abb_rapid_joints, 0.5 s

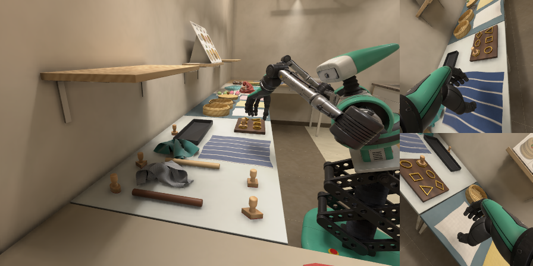R joints 111 69 -51 87 97 -92 -13, 578 -368 193, 1 0 -100, 84 54 1, 47, tips 15 16 125, 21 78 125, 4 78 125, -12 78 122, -28 80 109. L joints -20 99 72 117 113 -76 -3, 488 257 161, 0 0 -100, -74 67 0, 57, tips 15 -10 124, 21 -83 125, 4 -83 125, -13 -83 122, -28 -85 110. Torso joints 81. Base. Camera 279 1215 406, 44 -83 -33, -88 -47 0
T_ROB_R: MoveAbsJ [110.6,68.9,-51.1,86.9,96.8,-91.7,-12.5], vmax, fine, tool0;
T_ROB_R: g_MoveTo 46.8;
T_ROB_R: Set_thumb [14.5,15.9,124.5];
T_ROB_R: Set_index [21.5,77.8,125.3];
T_ROB_R: Set_middle [4.0,77.7,125.1];
T_ROB_R: Set_ring [-12.5,77.9,121.8];
T_ROB_R: Set_little [-27.8,80.4,109.0];
T_ROB_L: MoveAbsJ [-20.5,99.3,72.3,116.8,112.5,-75.8,-2.7], vmax, fine, tool0;
T_ROB_L: g_MoveTo 57.4;
T_ROB_L: Set_thumb [15.0,-10.4,124.3];
T_ROB_L: Set_index [21.3,-82.5,125.3];
T_ROB_L: Set_middle [4.0,-83.1,125.1];
T_ROB_L: Set_ring [-12.5,-83.5,121.8];
T_ROB_L: Set_little [-27.9,-85.3,109.6];
Set_torso [80.7];
Set_base [0.0,0.0,0.0];

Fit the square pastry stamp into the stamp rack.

T_ROB_R: MoveAbsJ [110.7,68.8,-51.1,87.0,96.7,-91.7,-12.4], vmax, fine, tool0;
T_ROB_R: g_MoveTo 47.0;
T_ROB_R: Set_thumb [14.6,16.0,124.6];
T_ROB_R: Set_middle [4.0,77.6,124.9];
T_ROB_R: Set_ring [-12.4,78.5,121.7];
T_ROB_R: Set_little [-27.3,79.5,109.5];
T_ROB_L: MoveAbsJ [-17.7,92.2,70.4,115.4,102.4,-80.0,4.5], vmax, fine, tool0;
T_ROB_L: Set_thumb [15.0,-10.5,124.3];
T_ROB_L: Set_index [21.9,-81.9,126.1];
T_ROB_L: Set_ring [-12.9,-83.1,121.3];
T_ROB_L: Set_little [-27.9,-85.5,109.6];
Set_base [0.0,-0.1,0.0];
